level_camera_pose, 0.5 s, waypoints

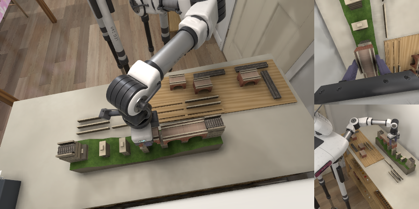R -90 506 176, 0 100 -1, -14 1 99, 50. Base. Camera 670, -10 87 48, 99 12 0
R478626294500600499486501599050 B500500500

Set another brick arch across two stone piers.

R479627294500600499486501599045
